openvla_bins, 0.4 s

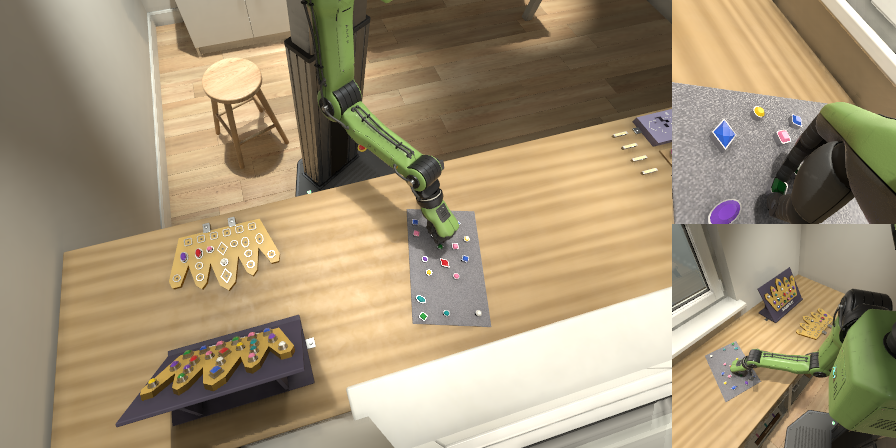R 280 29 936, -5 47 88, 69 65 -31, 4, tips 15 33 123, 16 61 125, 6 43 66, -10 41 58. Base. Camera 882, 0 -42 -91

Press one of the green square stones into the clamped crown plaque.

126 123 117 127 130 128 0 129 129 128 128 127 128 128 128 127 128 128 127 128 128 128
